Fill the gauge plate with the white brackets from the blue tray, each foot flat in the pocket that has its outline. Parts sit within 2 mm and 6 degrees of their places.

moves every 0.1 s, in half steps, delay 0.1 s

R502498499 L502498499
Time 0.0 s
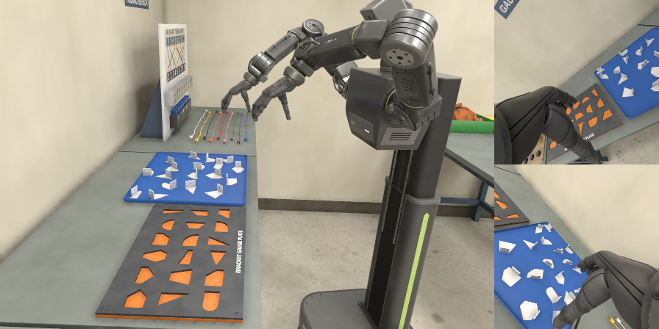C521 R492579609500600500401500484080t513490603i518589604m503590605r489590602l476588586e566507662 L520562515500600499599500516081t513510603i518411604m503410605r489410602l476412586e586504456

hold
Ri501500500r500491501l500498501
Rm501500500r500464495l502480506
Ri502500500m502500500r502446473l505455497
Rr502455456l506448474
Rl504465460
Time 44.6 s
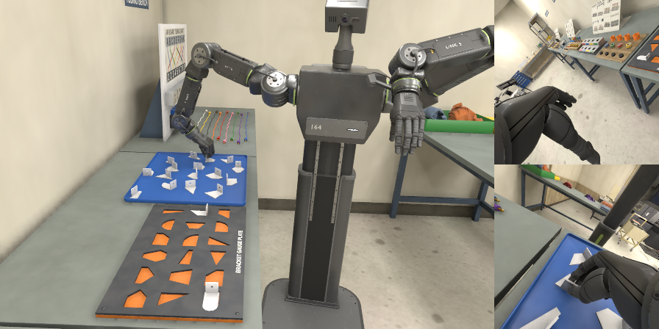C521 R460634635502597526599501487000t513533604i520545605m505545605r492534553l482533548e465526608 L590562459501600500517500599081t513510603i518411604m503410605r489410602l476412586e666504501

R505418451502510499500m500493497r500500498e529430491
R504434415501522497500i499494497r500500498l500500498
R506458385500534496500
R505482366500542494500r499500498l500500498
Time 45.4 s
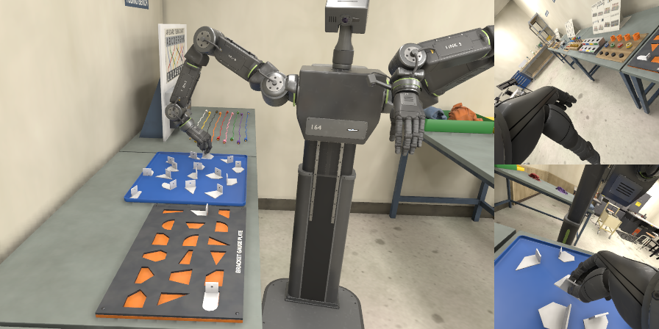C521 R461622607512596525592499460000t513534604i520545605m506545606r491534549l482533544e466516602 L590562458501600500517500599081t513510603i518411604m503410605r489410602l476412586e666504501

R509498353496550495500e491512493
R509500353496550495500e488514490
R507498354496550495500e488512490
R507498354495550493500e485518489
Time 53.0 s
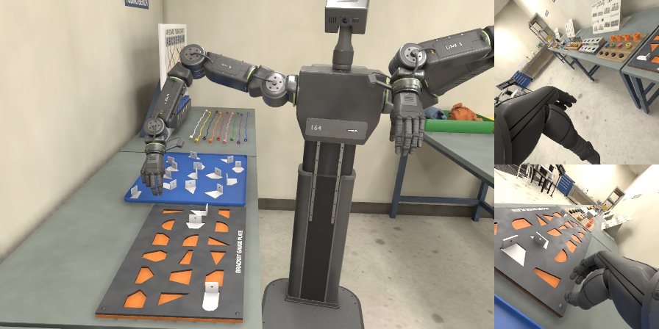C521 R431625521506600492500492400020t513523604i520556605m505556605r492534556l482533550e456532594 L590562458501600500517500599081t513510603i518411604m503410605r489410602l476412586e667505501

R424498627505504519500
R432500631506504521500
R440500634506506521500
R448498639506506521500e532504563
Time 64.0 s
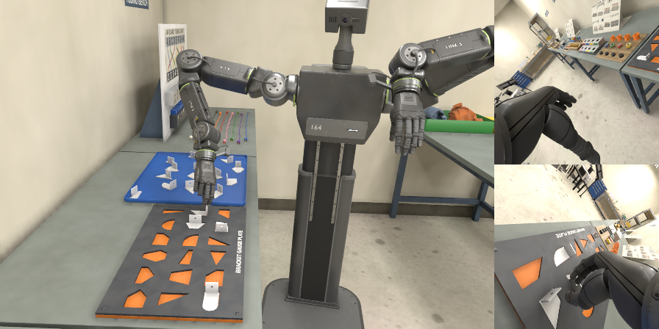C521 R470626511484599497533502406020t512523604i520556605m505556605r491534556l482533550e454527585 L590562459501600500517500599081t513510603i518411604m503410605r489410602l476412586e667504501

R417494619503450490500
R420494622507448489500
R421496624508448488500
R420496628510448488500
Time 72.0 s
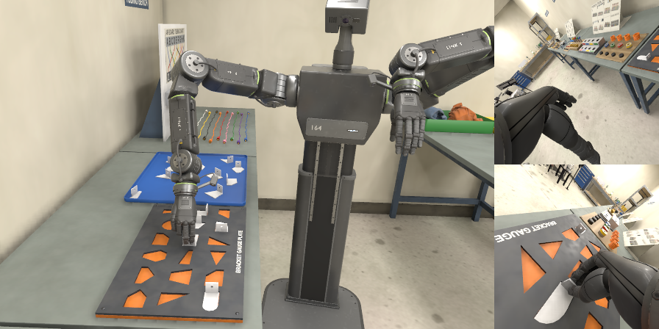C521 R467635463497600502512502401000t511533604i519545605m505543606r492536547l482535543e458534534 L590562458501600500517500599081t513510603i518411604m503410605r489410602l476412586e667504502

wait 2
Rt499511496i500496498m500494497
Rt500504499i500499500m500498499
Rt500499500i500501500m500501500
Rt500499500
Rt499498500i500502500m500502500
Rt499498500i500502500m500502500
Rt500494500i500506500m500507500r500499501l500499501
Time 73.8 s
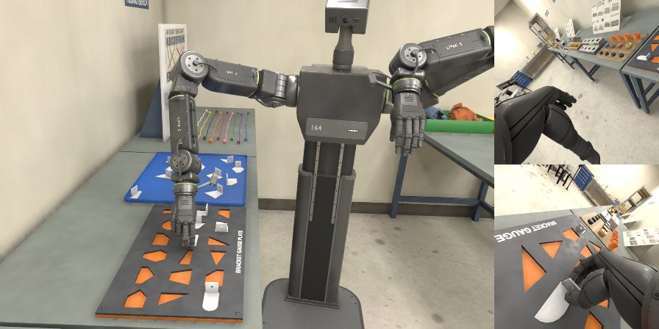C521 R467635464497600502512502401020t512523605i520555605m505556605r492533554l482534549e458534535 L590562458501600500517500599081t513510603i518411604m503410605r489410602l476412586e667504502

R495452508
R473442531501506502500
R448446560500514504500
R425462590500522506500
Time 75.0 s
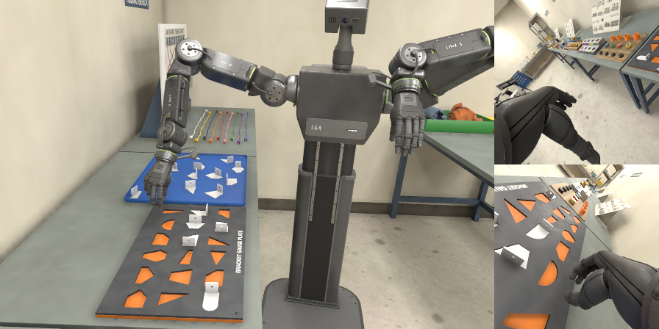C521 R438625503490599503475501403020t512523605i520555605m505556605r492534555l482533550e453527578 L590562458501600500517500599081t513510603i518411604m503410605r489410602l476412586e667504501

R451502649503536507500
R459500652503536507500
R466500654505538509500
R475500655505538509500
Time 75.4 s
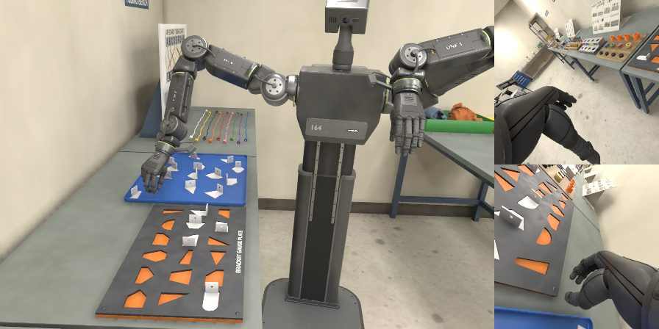C521 R430625526486599506457500410020t512523605i520555605m505556605r492534555l482533550e458524594 L590562458501600500517500599081t513510603i518411604m503410605r489410602l476412586e667505501

R480500655505538509500
R487500657505536509500e550484582
R493500657505536507500e555484578
R499498656505536507500
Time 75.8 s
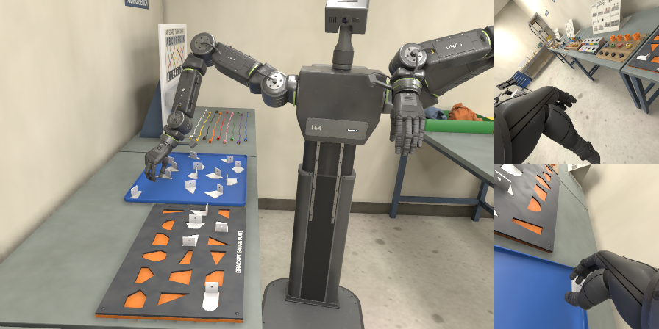C521 R426625550484598512440499420020t512523605i520555605m505556605r492534555l482533550e466522607 L590562458501600500517500599081t513510603i518411604m503410605r489410602l476412586e667504501

R506498652507536506500
R511498641507532506500
R513502625506528504500
R512512594
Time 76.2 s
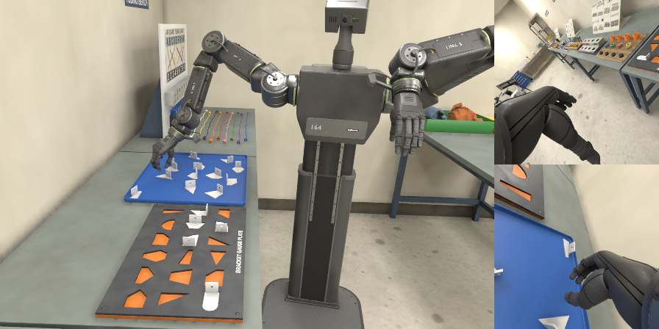C521 R427625574483597517426499433020t512523605i520555605m505556605r492534555l482533550e476521619 L590562458501600500517500599081t513510603i518411604m503410605r489410602l476412586e666504501

R508524561503510501500
R506522532
hold
hold
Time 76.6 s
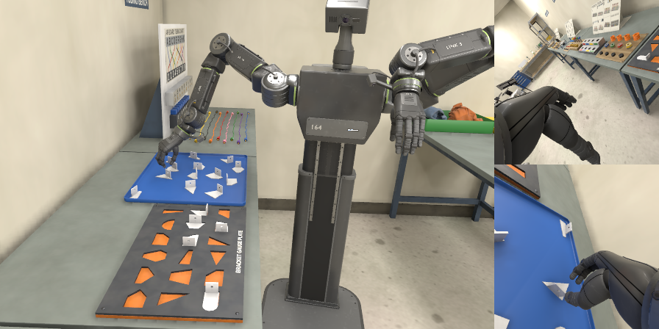C521 R428628584483597519422499437020t512523605i520555605m505556605r492534555l482533550e479524623 L590562459501600500517500599081t513510603i518411604m503410605r489410602l476412586e666504501

hold
R503500501
hold
R503506501t500505500i500496500m500495500
R503516501
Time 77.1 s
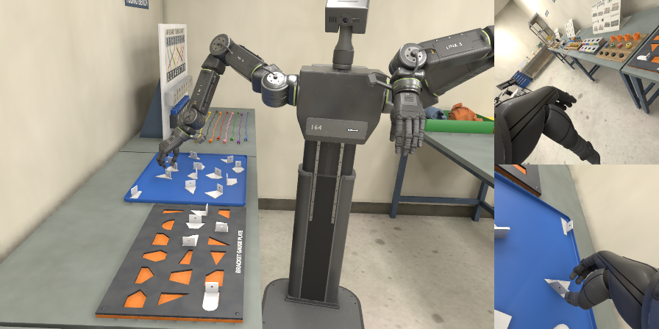C521 R428629584483597520422499437020t512523605i520555605m505556605r492534555l482533550e479524623 L590562458501600500517500599081t513510603i518411604m503410605r489410602l476412586e666504501

R503526501498502501500t500505500i500495500m500495500
R500532500t500505500i500495500m500495500
R501532502t500505500i500495500m500495500
R503524501t500505500i500495500m500495500
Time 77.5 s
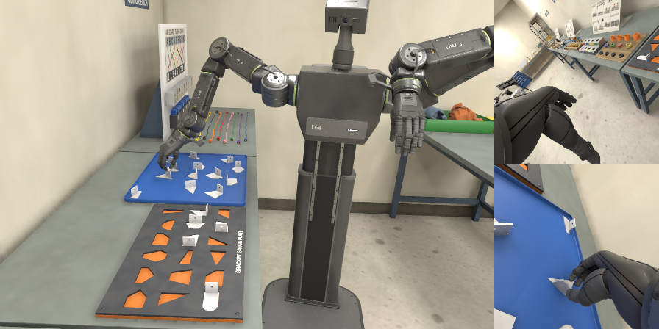C521 R428633584483597519422499438008t512529605i520549605m505550605r492534555l482533550e478529624 L590562458501600500517500599081t513510603i518411604m503410605r489410602l476412586e666504501

R503516501t500505500i500495500m500495500
Rt500505500i500495500m500495500
Rt500503499i499499499m500499499
Rt501508497i498498499m500497498r500500499l500500499
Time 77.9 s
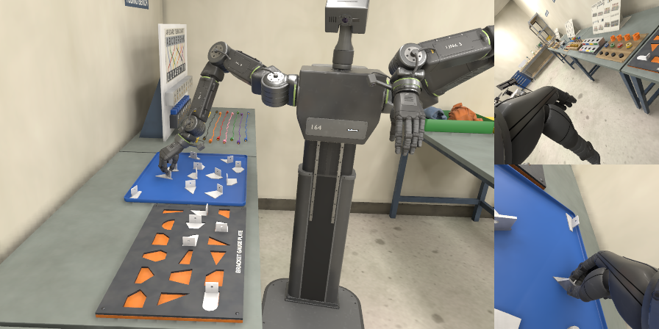C521 R428635584483597519422499438000t512532605i521545606m505545606r492534555l482533550e477531625 L590562458501600500517500599081t513510603i518411604m503410605r489410602l476412586e666504501

Rt502513494i498496497m500495496r500500497l500500498
Rt502513495i499494498
R502486499t502513495i499493497m499493497l501500498
R502464499r500500498l501500498
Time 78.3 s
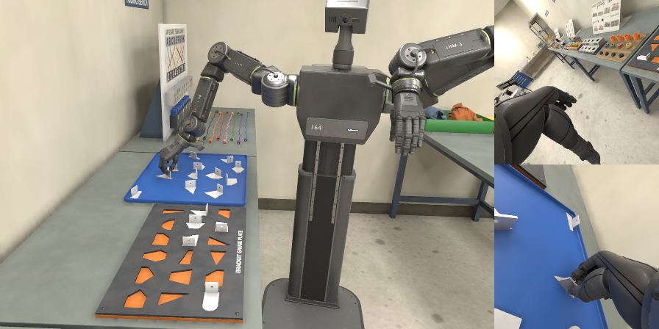C521 R428636584483597519422499438000t513534604i520545605m506545605r492534553l482533548e477531624 L590562458501600500517500599081t513510603i518411604m503410605r489410602l476412586e666504501

R505438485500498500500r500500498
R511420462501496502500r500500498l500500498
R519424426499492503500
R528448393497486503500r500500498l500500498e473458450
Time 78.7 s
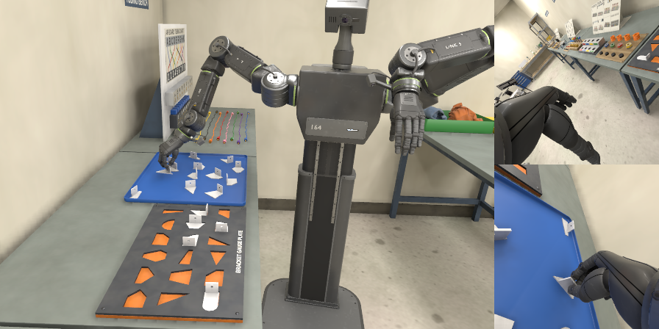C521 R428626581483597519422498437000t512534604i520545605m505545605r492533551l483533546e478521621 L590562459501600500517500599081t513510603i518411604m503410605r489410602l476412586e666504501

R532474370496480501500e454486445
R536492358496478501500e442508443
R537498355494476502500r499501499l500501499e439522442
R537498355494476502500e439532440
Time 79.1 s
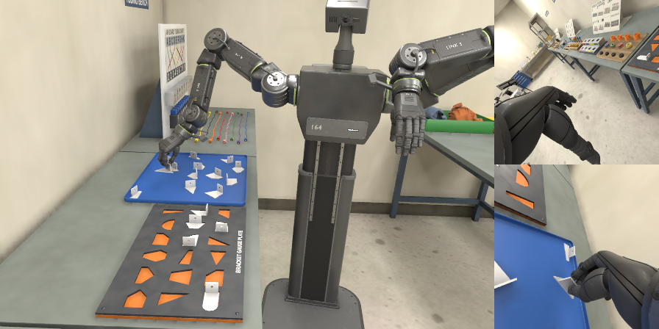C521 R433622560480597516429497430000t512534604i520545605m505545605r492533549l482533545e470520612 L590562458501600500517500599081t513510603i518411604m503410605r489410602l476412586e666504501

R537498355494476502500
R539498355494476502500
R539498355494478502500r500501499l500501499
R539498355494478502500
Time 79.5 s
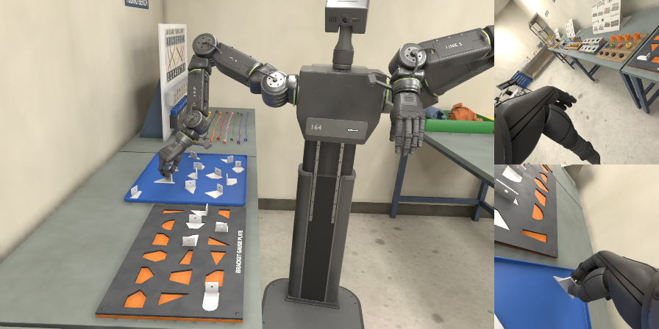C521 R439622537477597511439494421000t512534604i520545605m505545605r491534548l482534544e461527601 L590562458501600500517500599081t513510603i518411604m503410605r489410602l476412586e666504501

R537498355494478502500
R537496355494476502500
R537496355492476501500
R537496355492476501500t501512495r500501499
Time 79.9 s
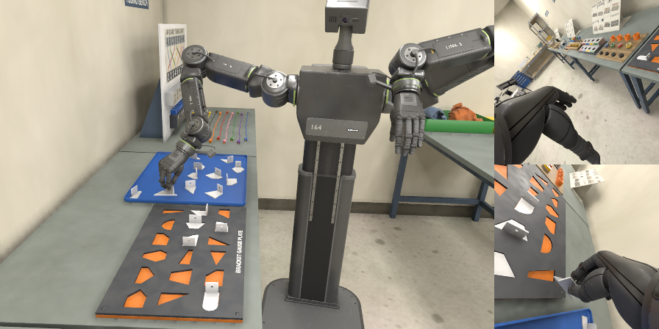C521 R444622513475597506449492414000t512534604i520545605m505545605r492535548l482535543e453538589 L590562458501600500517500599081t513510603i518411604m503410605r489410602l476412586e667504501

R537498355492478501500
R537496354494478500500
R537496354494478502500
R537496354494476502500
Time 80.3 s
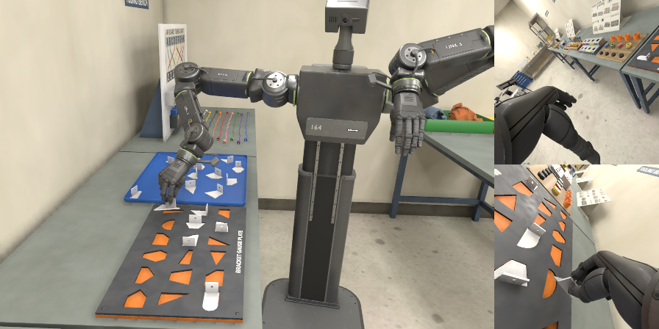C521 R450622490475597500460490409000t512534604i520545605m505545605r492536547l482535543e449552576 L590562458501600500517500599081t513510603i518411604m503410605r489410602l476412586e667504501

R537496354493476503500
R537498355492476501500
R535496356492476501500
R535496354494476500500e530558386
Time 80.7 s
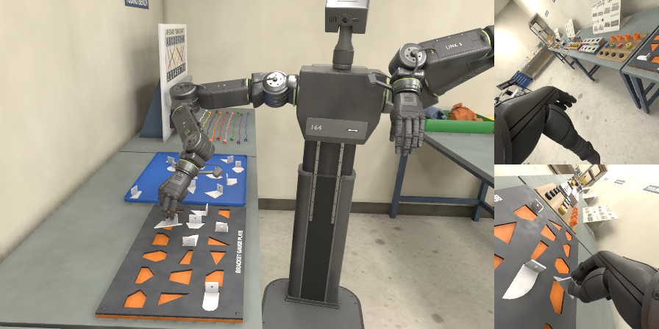C521 R455622469475597495470487405000t512534604i520545605m505545605r492536547l482535543e450563564 L590562458501600500517500599081t513510603i518411604m503410605r489410602l476412586e667504501

R535496354494476500500e537548383
R537496354492478501500e545538380
R535496354492478501500
R535496356492478501500
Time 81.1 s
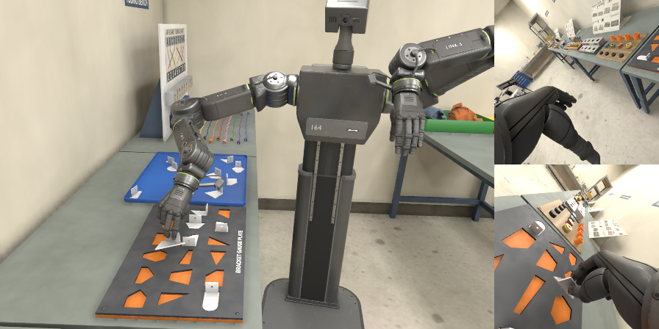C521 R461622443477597489484485402000t512534604i520545605m505545605r492536547l482535543e457573541 L590562458501600500517500599081t513510603i518411604m503410605r489410602l476412586e667504501

R533502366492480501500
R529516384494484502500
R521530413494488502500
R511542449
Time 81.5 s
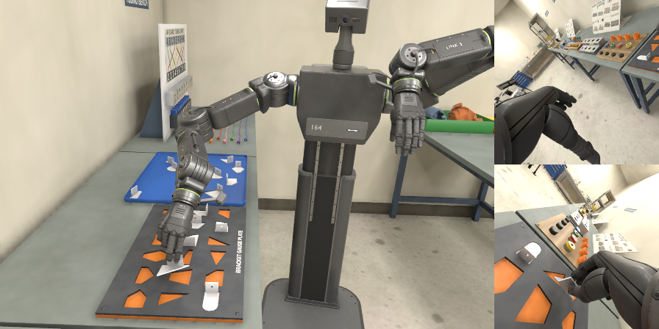C521 R465623423479597484493483402000t512534604i520545605m505545605r492536547l482535543e465575527 L590562458501600500517500599081t513510603i518411604m503410605r489410602l476412586e667504502

R504540477
R499528496
hold
R499504503
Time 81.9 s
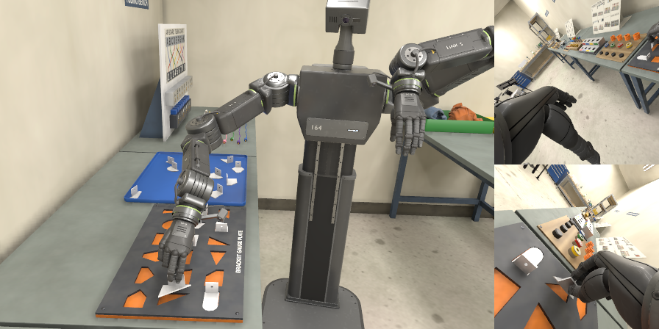C521 R467630417479596482496481402000t512534604i520545605m505545605r492536547l482535543e471578521 L590562458501600500517500599081t513510603i518411604m503410605r489410602l476412586e667504502

Rt501512496i499495498m500493496
hold
hold
hold
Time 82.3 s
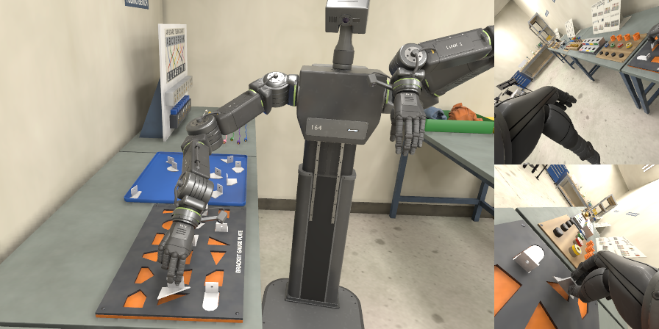C521 R467630416479596482496481402000t512534604i520545605m505545605r492536547l482535543e471578521 L590562458501600500517500599081t513510603i518411604m503410605r489410602l476412586e667504502

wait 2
R501502502501498502500
R501506502501496504500
R501510502501496504500
R501510502
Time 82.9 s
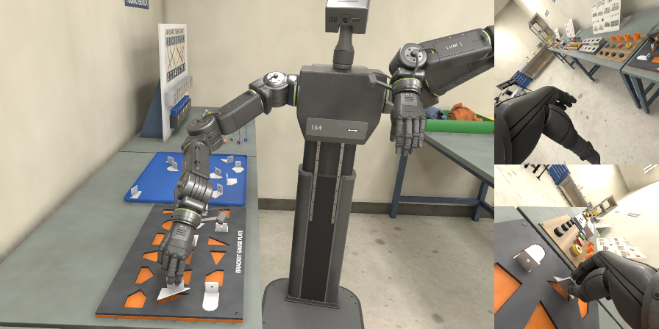C521 R467631416478596482498481402000t512534604i520545605m506545605r492536547l482535543e472579521 L590562458501600500517500599081t513510603i518411604m503410605r489410602l476412586e667504502

R501512502501498502500
R501514504
R500510504
R497504508
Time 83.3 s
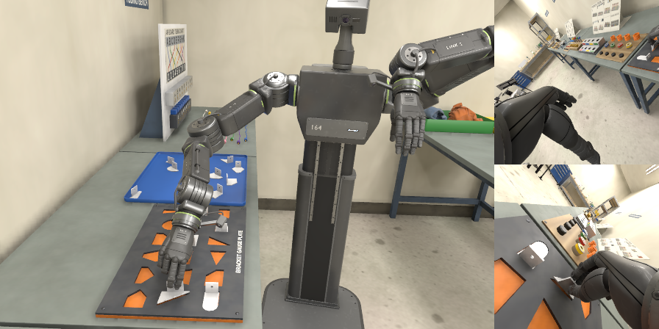C521 R467633416478596482499482402000t512534604i520545605m506545605r492536547l482535543e472579521 L590562458501600500517500599081t513510603i518411604m503410605r489410602l476412586e667504502

R498500505503500503500
R500500504508500503500
R503500501511500507500
R504500499511500507500
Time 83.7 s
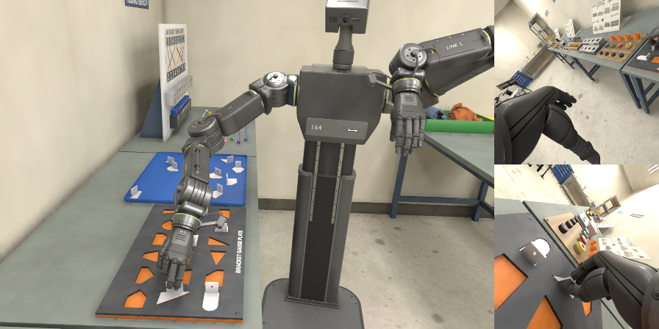C521 R466634417476596485500485401000t512534604i520545605m506545605r492536547l482535543e473579520 L590562458501600500517500599081t513510603i518411604m503410605r489410602l476412586e667504502

R505502496509500507500
R505504496508500505500
R503502497
R504500499503500503500
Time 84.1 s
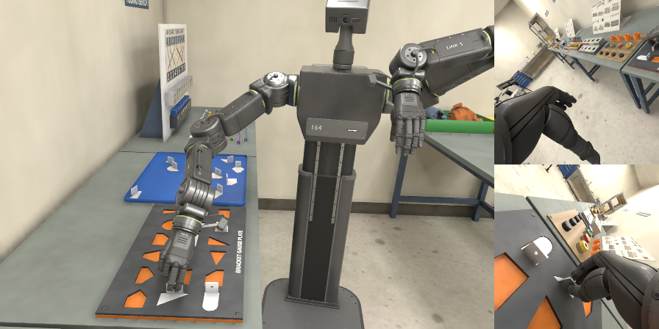C521 R466635416473596490500490401000t512534604i520545605m506545605r492536547l482535543e475578517 L590562458501600500517500599081t513510603i518411604m503410605r489410602l476412586e667504502

hold
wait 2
Rt501506498i499497499m499496498
Rt500499500i500499500m500499500
Ri500501500m500501500
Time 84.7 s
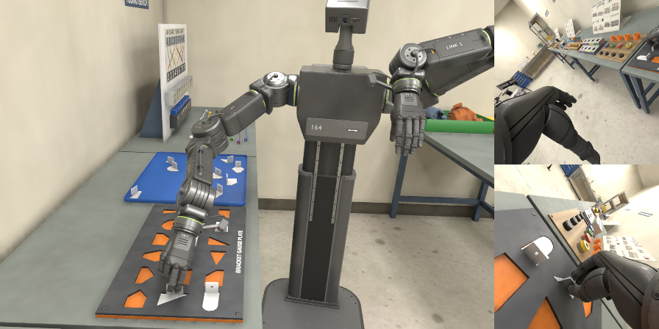C521 R466635416472596491500490400000t512533604i520545605m505545605r492536547l482535543e476578516 L590562458501600500517500599081t513510603i518411604m503410605r489410602l476412586e667504502

Rt500499500i500502500m500502500
Rt500499500i500503500m500503500
Rt500498500i500503500m500503500
Rt500491500i500509500m500508500r500500502l500500501
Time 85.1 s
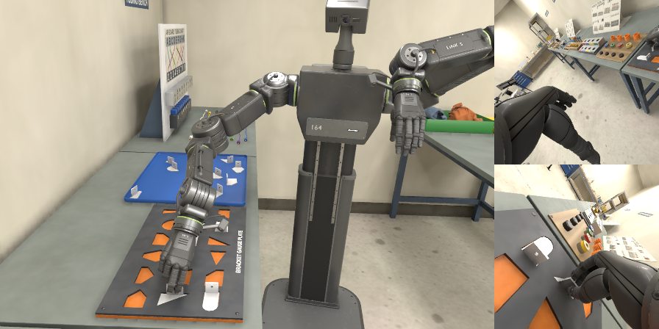C521 R467635416472596491500490400003t512531605i520547605m505548605r492536547l482535543e476578516 L590562458501600500517500599081t513510603i518411604m503410605r489410602l476412586e667504502

Rm500508500r500499503l501498503
Rr500498506l500498504
Rr500500504l500499502
Rt501499500r500500503l500500501
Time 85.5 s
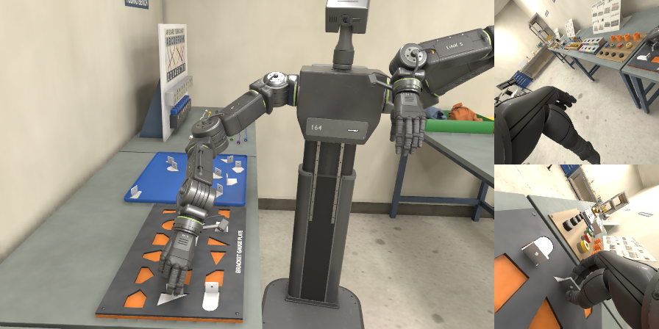C521 R467635416472596491500490400019t512523605i520555605m505556605r492534551l482533546e476578516 L590562458501600500517500599081t513510603i518411604m503410605r489410602l476412586e667504502

Rr500500502l500500501
Rr500500502
hold
R501486504r500500502l500500501
R502462506l501500501
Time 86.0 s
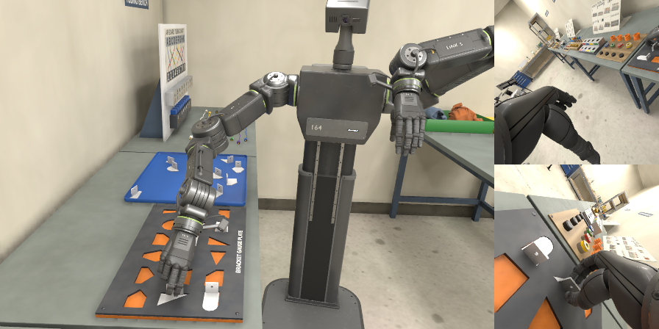C521 R467635416472596491500490400020t513523605i520556605m505556605r492535554l482533548e476578516 L590562458501600500517500599081t513510603i518411604m503410605r489410602l476412586e667504502

R507446525499496498500l501500501
R516442558500490496500l500500501e440474555
R523454596502478493500l500500502
R528472626505468490500
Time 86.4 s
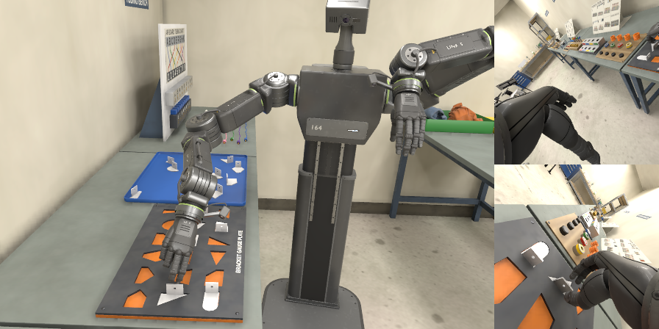C521 R468626422474596489505490401020t513523605i520556605m505556605r492534555l482533549e467575524 L590562458501600500517500599081t513510603i518411604m503410605r489410602l476412586e667504502

R531488644506460487500
R531496651508456486500
R528498654508456486500
R526500655510456486500
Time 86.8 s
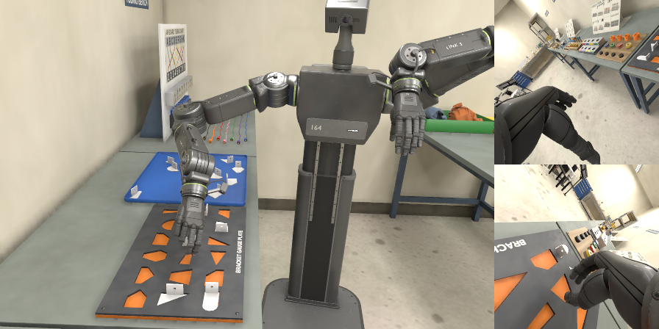C521 R473625445482597486526491404020t513523605i520556605m505556605r492534556l482533550e455570544 L590562458501600500517500599081t513510603i518411604m503410605r489410602l476412586e667504502

R522500654510454486500
R518500656510454486500
R514498655512454487500
R509498655512456487500
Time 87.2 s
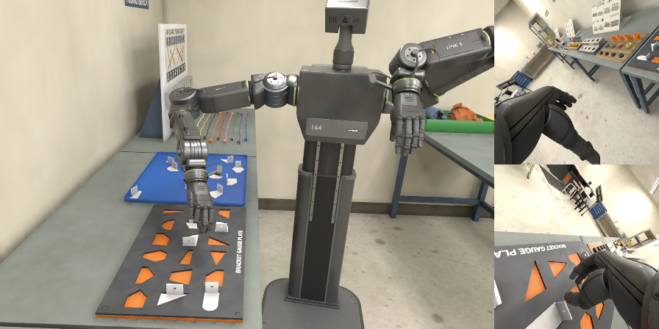C521 R476625469492599488548493413020t513523605i520556605m505556605r492534556l482533550e450562563 L590562458501600500517500599081t513510603i518411604m503410605r489410602l476412586e667504502

R507498654513456489500
R502498653513456489500
R500498652513454489500
R495498651513454489500
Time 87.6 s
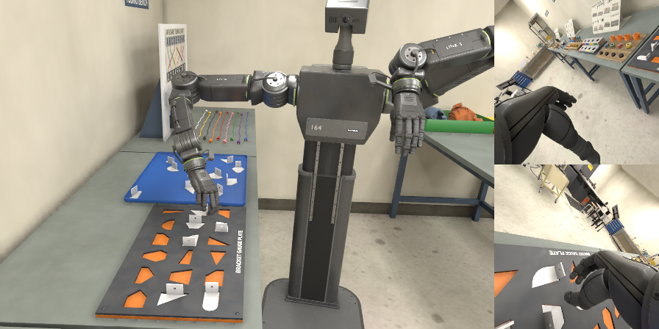C521 R476625493499600493568496426020t513523605i520556605m505556605r492534556l482533550e449551578 L590562458501600500517500599081t513510603i518411604m503410605r489410602l476412586e667504501

R491498651514454491500e516448571
R488498650514454492500
R484498649514454492500
R483500652514456492500
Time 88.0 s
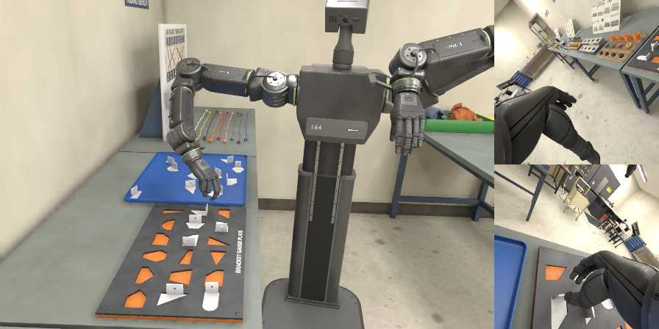C521 R475625514503600500582497443020t513523605i520556605m505556605r492534556l482533550e451544587 L590562458501600500517500599081t513510603i518411604m503410605r489410602l476412586e667504501

R477498650515456494500
R476498650515456494500
R471498650516454496500
R467498649516454498500
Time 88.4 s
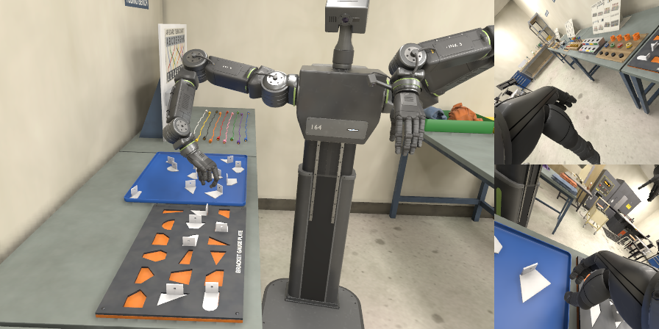C521 R470625541505599509594498467020t513523605i520556605m505556605r492534556l482533550e456535598 L590562458501600500517500599081t513510603i518411604m503410605r489410602l476412586e667504501

R464498648516454498500
R460498648517454500500
R456498645515454501500
R454498644516454503500e519462510
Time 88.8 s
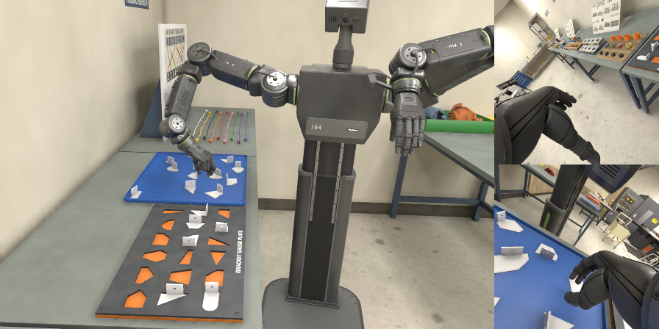C521 R464625564502598517600500491020t513523605i520556605m505556605r492534556l482533550e460530603 L590562458501600500517500599081t513510603i518411604m503410605r489410602l476412586e667504501

R455498637514458503500e515460499
R458498625514464503500
R464504601511472502500
R474518572
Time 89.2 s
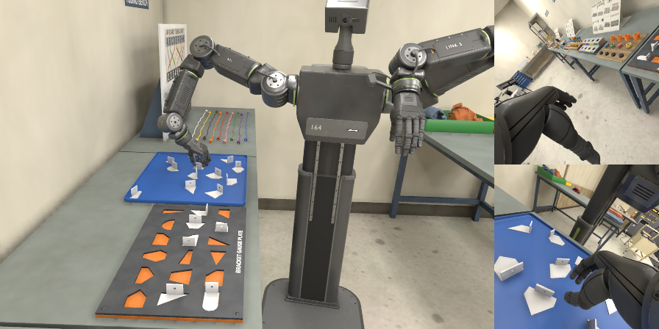C521 R457625584496597523599501511020t513523605i520556605m505556605r492534556l482533550e462525603 L590562458501600500517500599081t513510603i518411604m503410605r489410602l476412586e666504501

R485522544
R494518524503496501500
hold
hold
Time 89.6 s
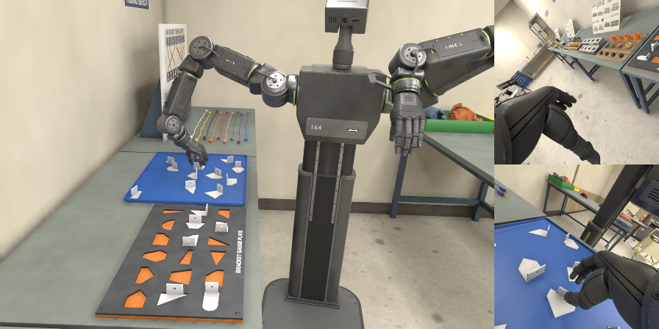C521 R455628589495597525599501515020t513523605i520556605m505556605r492534556l482533550e462526603 L590562458501600500517500599081t513510603i518411604m503410605r489410602l476412586e666504501

hold
hold
R500512500t500505500i499496500m500495500
R500524500499500503500
R500534500t500505500i500496500m500495500
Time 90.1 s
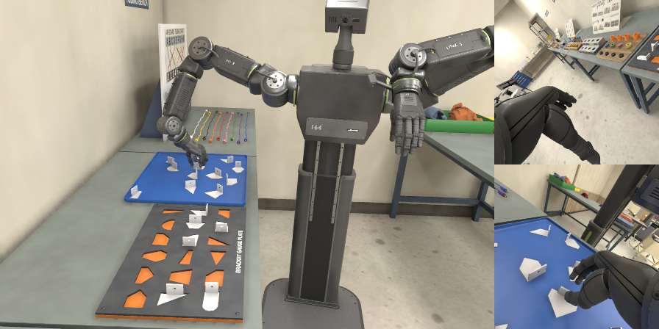C521 R454630590495597525599501515014t513526605i520553605m505553605r492534556l482533550e461527602 L590562458501600500517500599081t513510603i518411604m503410605r489410602l476412586e666504501

R503534501t500505500i500496500m500494500
R503528501t500505500i500496500m500495500
R503520501t500505500i500495500m500494500
Rt500505500i500495500m500494500
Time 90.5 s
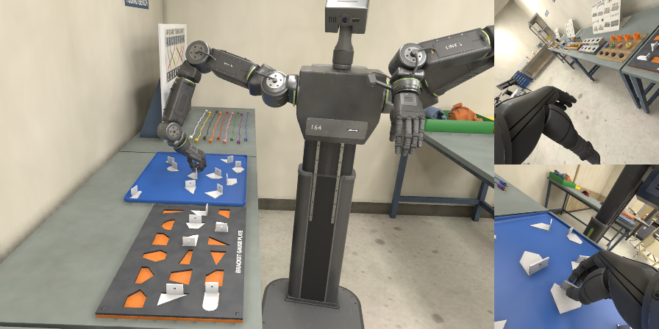C521 R454635590494597525599502515004t513531605i520548605m505547606r492534556l482533550e459530600 L590562458501600500517500599081t513510603i518411604m503410605r489410602l476412586e666504501

Rt500505500i500495500
Rt499500500i500495500m500499499
Rt500505498i500499499m499496498
Rt501510496i499498498m499494497r500500498l500500498
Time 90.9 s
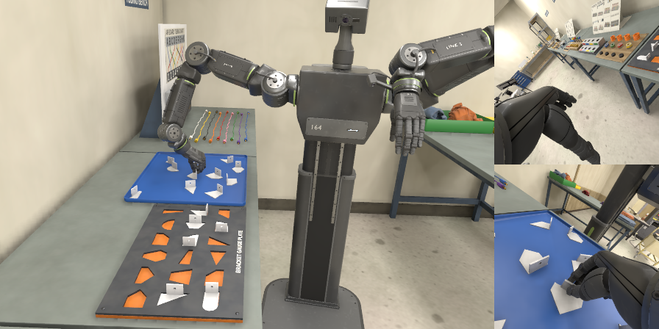C521 R454635589494597525599502515001t513532605i520544606m505545606r492534556l482533550e459530600 L590562458501600500517500599081t513510603i518411604m503410605r489410602l476412586e666504501

R501498502t501516494i498496497m499492496l501500498
R503482501r500500497
R503462501t501514495i499494498l501500498
R503430503t501513495r500500498
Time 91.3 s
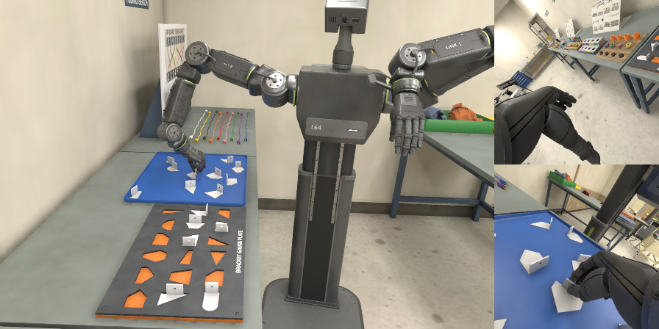C521 R454634589494597525599502516000t513534604i519546605m505544606r492534553l483533548e460529601 L590562458501600500517500599081t513510603i518411604m503410605r489410602l476412586e666504501

R503412503r500500498l500500498e534444521
R503426503e528450511
Rr500500498l500500498
hold
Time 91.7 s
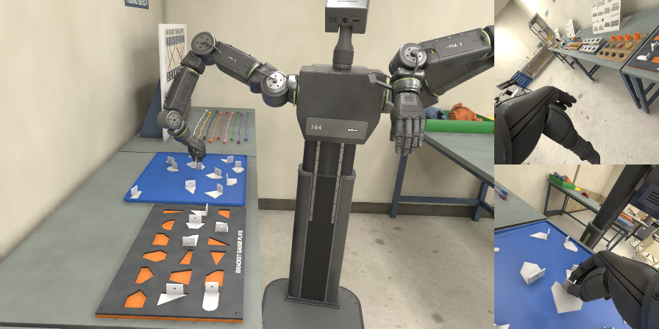C521 R455622590494597525599502516000t513534604i520545605m505544606r492534551l482533546e464521603 L590562458501600500517500599081t513510603i518411604m503410605r489410602l476412586e666504501

Rr500500498l500500498
hold
Rr500501498l500501498
B502501497
